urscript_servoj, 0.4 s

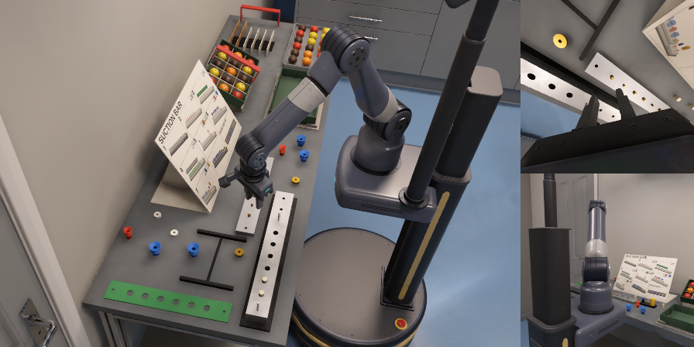R joints -43 42 84 -5 61 -8, 399 294 108, -4 -14 -99, 81 -58 6, 34. Torso joints 554. Base. Camera 227 1280 1213, 11 -70 -71, -98 -20 5
servoj([-0.7536, 0.7282, 1.4699, -0.0921, 1.0694, -0.1419])
rq_move(177)
set_torso([0.554])
set_base([0.000, 0.000, 0.0000])

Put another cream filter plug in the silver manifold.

servoj([-0.5197, 0.6579, 1.6219, -0.0877, 0.9299, -0.2103])
set_base([0.000, 0.000, -0.0003])
